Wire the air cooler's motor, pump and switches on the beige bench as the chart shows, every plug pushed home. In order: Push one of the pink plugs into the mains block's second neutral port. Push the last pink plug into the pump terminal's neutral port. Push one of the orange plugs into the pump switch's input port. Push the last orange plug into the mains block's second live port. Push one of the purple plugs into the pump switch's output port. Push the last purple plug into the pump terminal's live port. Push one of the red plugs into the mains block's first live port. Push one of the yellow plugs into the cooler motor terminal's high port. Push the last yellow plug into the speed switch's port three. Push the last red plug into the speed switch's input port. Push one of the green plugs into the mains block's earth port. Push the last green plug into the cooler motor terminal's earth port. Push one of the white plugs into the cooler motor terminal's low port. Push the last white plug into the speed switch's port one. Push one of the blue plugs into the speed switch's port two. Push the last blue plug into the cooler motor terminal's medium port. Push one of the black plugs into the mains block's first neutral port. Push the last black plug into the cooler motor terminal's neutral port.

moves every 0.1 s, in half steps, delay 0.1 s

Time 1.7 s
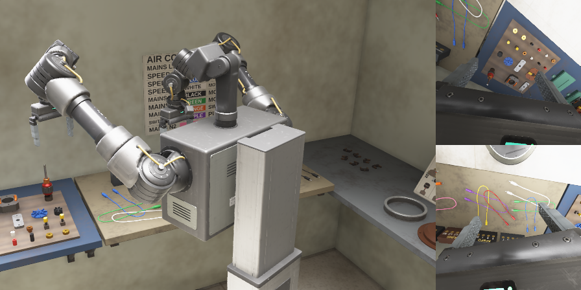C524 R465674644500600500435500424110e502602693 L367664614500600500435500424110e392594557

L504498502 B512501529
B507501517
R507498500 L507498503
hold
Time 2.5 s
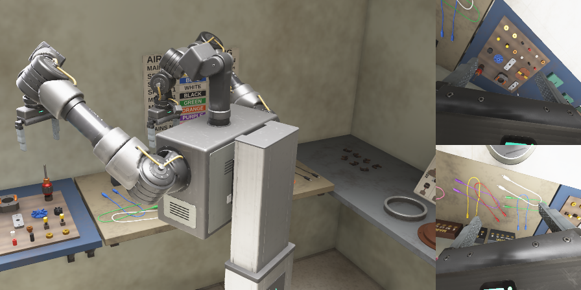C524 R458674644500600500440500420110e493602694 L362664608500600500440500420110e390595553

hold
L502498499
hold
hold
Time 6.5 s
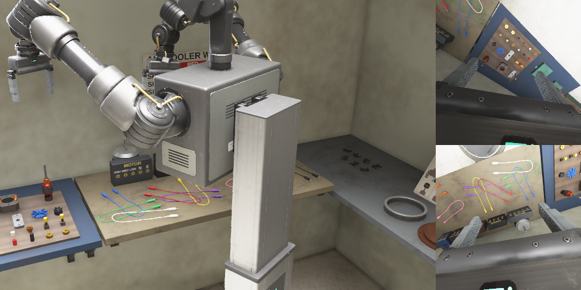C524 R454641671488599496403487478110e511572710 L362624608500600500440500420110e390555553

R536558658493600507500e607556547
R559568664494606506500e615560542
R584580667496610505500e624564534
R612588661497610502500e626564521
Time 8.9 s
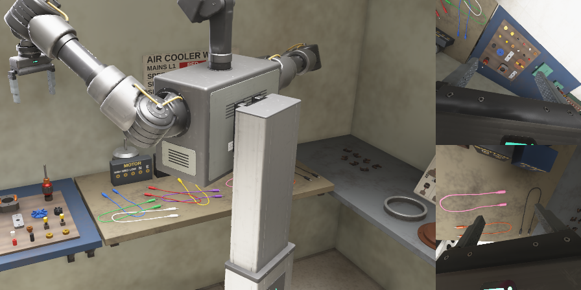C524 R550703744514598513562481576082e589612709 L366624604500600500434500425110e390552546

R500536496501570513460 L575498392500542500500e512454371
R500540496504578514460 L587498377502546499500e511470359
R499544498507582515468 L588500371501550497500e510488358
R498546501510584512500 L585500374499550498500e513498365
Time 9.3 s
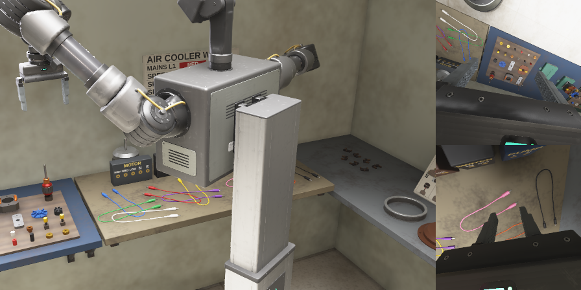C524 R549712744511599509594487533029e586613710 L383624580499600501414500450110e393545518

R500548500512586511500 L575500384499546498500e508512380
R500548500514586510500 L567500402499540498500
R500548500514586507500 L545500433499528498500
R500546500514584507500 L523498466499514498500
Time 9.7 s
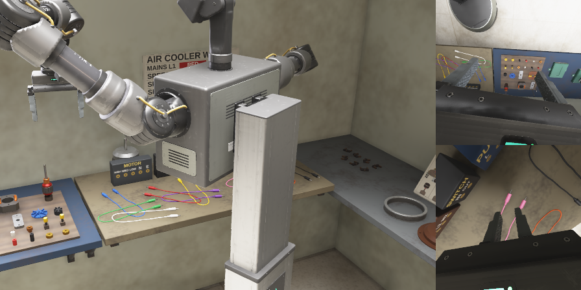C524 R549721744510599512596493472025e583615712 L397624560499600501403500475110e396548497

R498544501515578505500 L508498490499506498500
R499538503513566501500 L502500499497502499500
R498524501507542500500
R502510499504522500500
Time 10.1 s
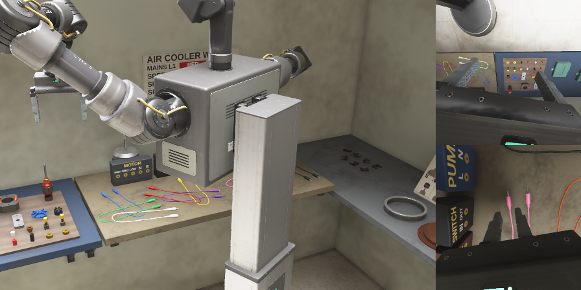C524 R549729744514598514573499432025e578617714 L398624559500600500402500478110e396548496

R502502499503510501500
hold
hold
hold
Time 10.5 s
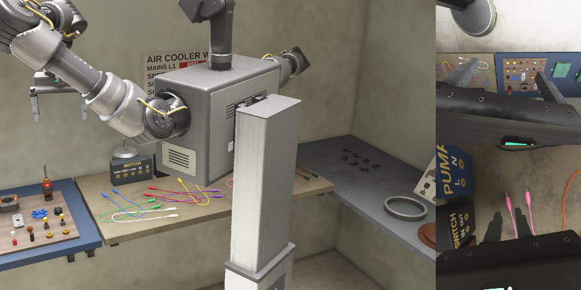C524 R549730744515598515570500428025e577618714 L398624559500600500402500478110e396548496

hold
R502512503
R507526507500498500500
R510546508
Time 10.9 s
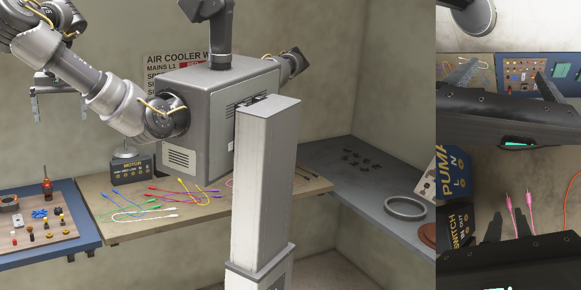C524 R550732745515598515570500429025e576619715 L398624559500600500403500478110e396548496

R510560508500498500500e477536505
R506564506
R501556502
R498534501
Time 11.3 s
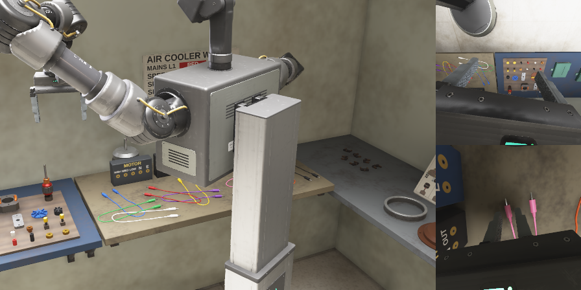C524 R551745746515598514571500429025e570626716 L398624559500600500403500478110e396548496

R500514500500500500482
R502504499
hold
hold
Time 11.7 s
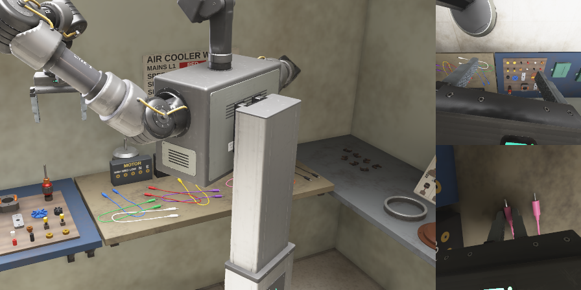C524 R551747746515598514571500429011e569627716 L398624559500600500403500478110e396548496

hold
hold
R500498500500500500496
R500490500
R497478499 L500500500
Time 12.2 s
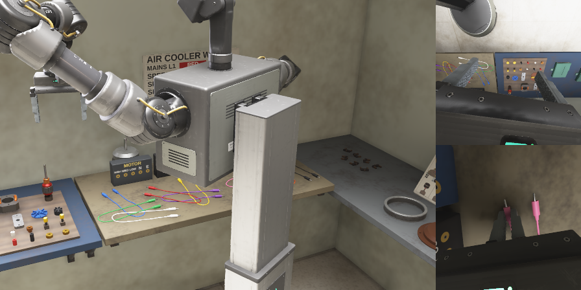C524 R551746746515598514571500430011e570627716 L398624559500600500403500478110e396548496

R494452499500496500500
R487430494502490499500
R471426488505474497500
R449440480507452496500
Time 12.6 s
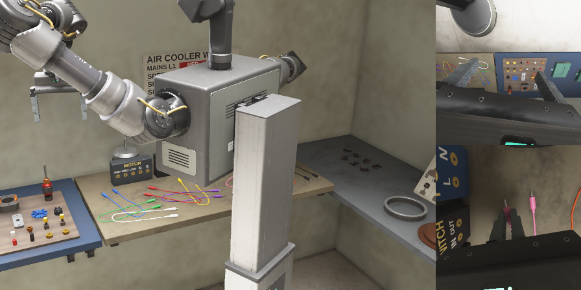C524 R548734745514597517577500436011e576620715 L398624559500600500402500478110e396548496

R433464477510428493500
R421486477513412494500
R415504476516404495500
R415512476516404499500e488506503
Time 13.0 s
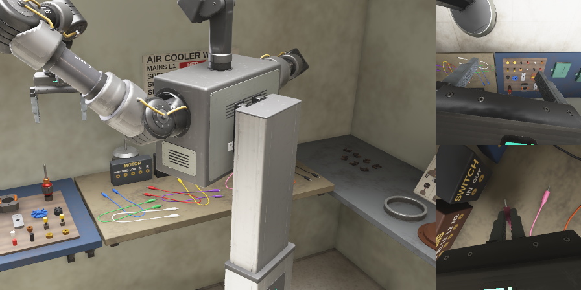C524 R533730740504595531599500489011e576620715 L398624559500600500403500478110e396548496

R424516475516412502500
R436514479512426504500
R460512486508450505500
R477508494504474502500e508514495
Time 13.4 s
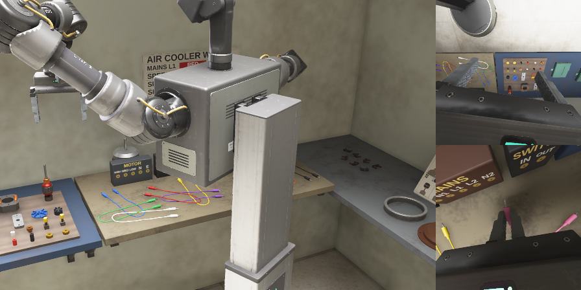C524 R520733736484592537591499540011e575621715 L398624559500600500403500478110e396548496

R492504498501490502500e507508496
hold
hold
hold
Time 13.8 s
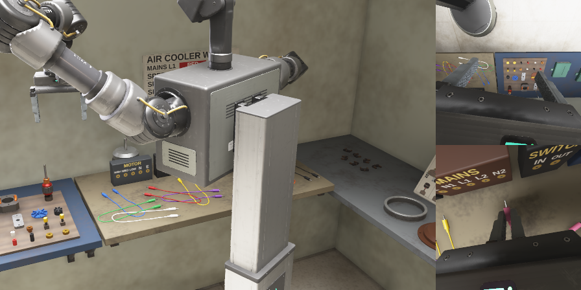C524 R519733735482591536590500544011e576622715 L398624559500600500403500478110e396547496

hold
R496504505496500498500
R493508512490500495500
R489512519483500492500
R487514525479500490500
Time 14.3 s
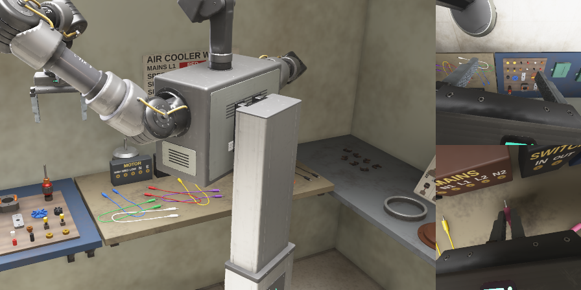C524 R518734737484593532590500545011e572623716 L398624559500600500403500478110e396547496

R487514525479500490500
R489510526485500491500
R489506524492500495500
R490502521496500498500
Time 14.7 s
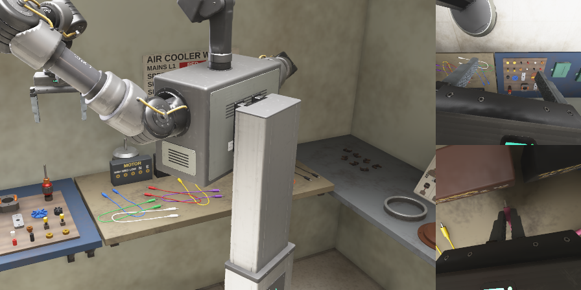C524 R515737742490598520589500545011e564624718 L398624559500600500403500478110e396547496

R494500516
R495500515
R495502515
R493500519
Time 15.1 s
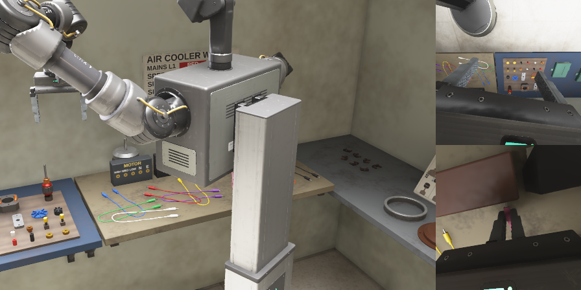C524 R514737746491598519589500545011e561625719 L398624559500600500403500478110e396547496

R490500521
R488500522
R488500522
R487500525
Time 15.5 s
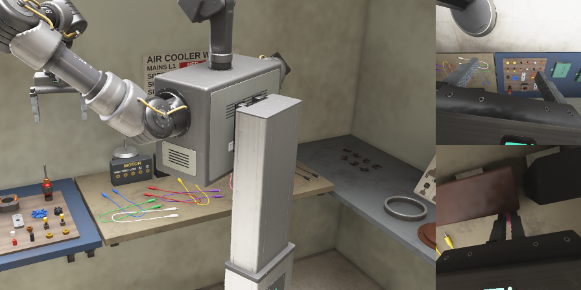C524 R513737748492598518589500545011e559625719 L398624559500600500402500478110e396547496

hold
hold
R495500508
R499500498
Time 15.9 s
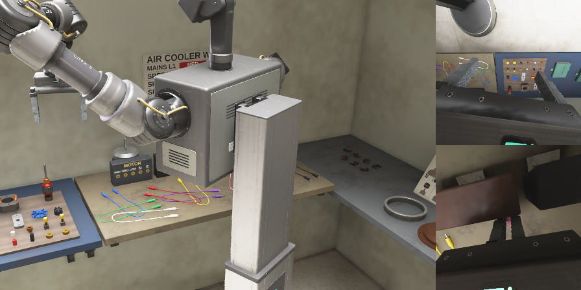C524 R513737749492598517589500545011e558625719 L398624558500600500402500478110e396548496

R501500497
hold
hold
hold
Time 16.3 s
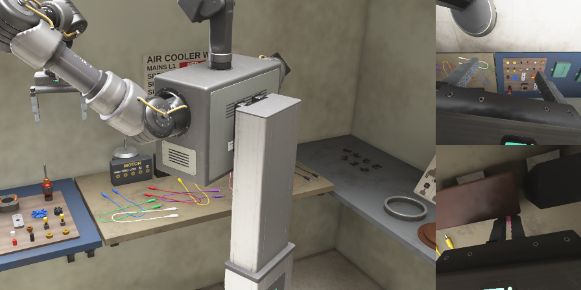C524 R513737749491598519590500545011e560625719 L398624559500600500403500478110e396547496

hold
R500498496500500500514
R500498496500500500510
hold
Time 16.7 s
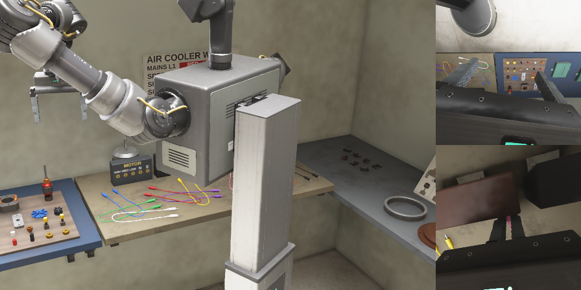C524 R513737749491598519590499544011e560625719 L398624559500600500403500478110e396547496

hold
hold
hold
R501496502
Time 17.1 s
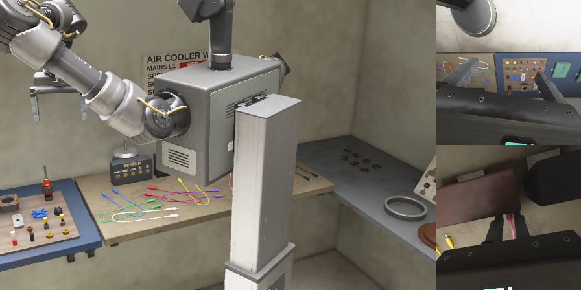C524 R513737748491598519590499544021e560625719 L398624559500600500403500478110e396547496

R500484500
R503470491
R511462481
R530466473500506500505
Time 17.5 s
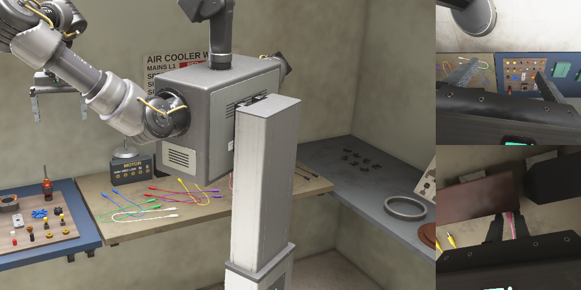C524 R513733747491598519590500544021e564622719 L398624559500600500403500478110e396547496

R554482470500516500500
R579494468498534501500
R600500466498558501500
R612502468500580500500
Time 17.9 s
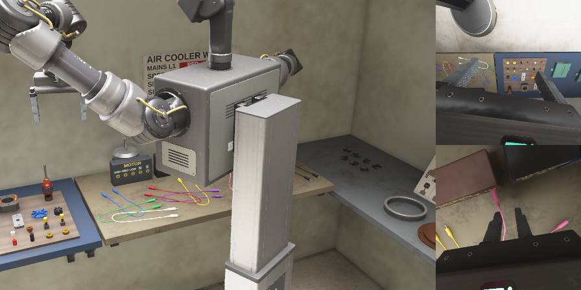C524 R526729741494598520596500528026e577620715 L398624559500600500402500478110e396547496

R614502469500590500500
R609500473500590500500
R596498478500582500500
R571500485499560498500
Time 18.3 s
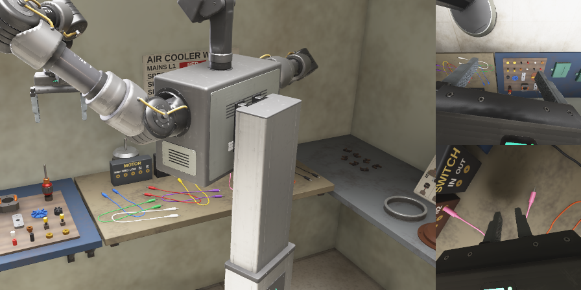C524 R549729735507598520594500467026e588617709 L398624559500600500403500478110e396547496

R545500492499536498500
R519500497500516500500
R506500498500506500500
hold
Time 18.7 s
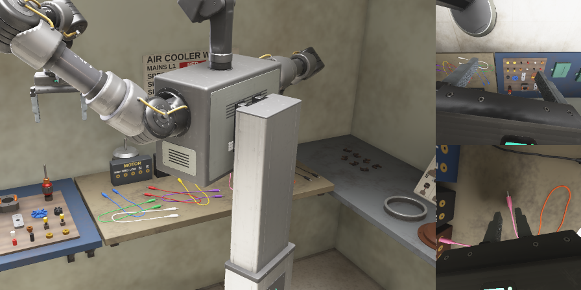C524 R557729734511598518584500445026e590616708 L398624559500600500403500478110e396547496

hold
R503512505500500500500
R505526508500502500500
R508546512
